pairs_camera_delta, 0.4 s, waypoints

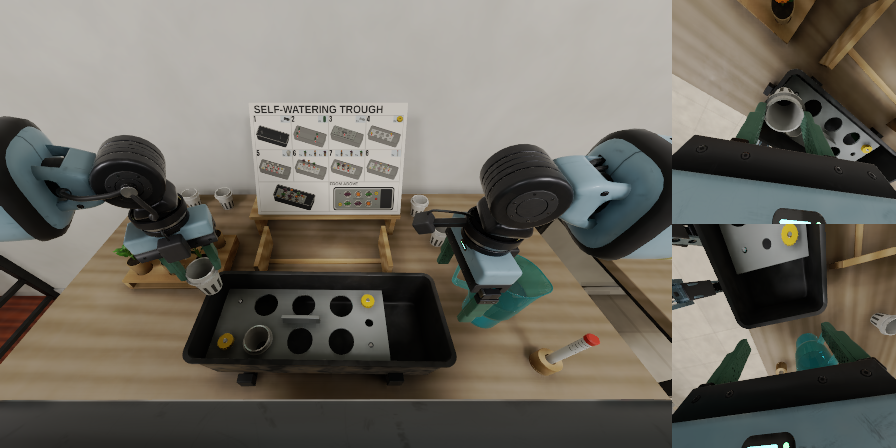R 203 103 417, 0 70 72, 0 -72 70, 99. L -254 81 452, 0 70 71, 91 -29 29, 49. Base. Head 0 46. Camera 1412, 0 -70 -72

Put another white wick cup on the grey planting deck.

R: position x=+0 y=+0 z=+0 | L: position x=+77 y=+8 z=+5 rotation rx=+0.1 ry=+3.7 rz=+3.4 grip=-10 | base forward=+0 left=+0 turn_left=+0.0 | head pan=+0.0 tilt=+0.1
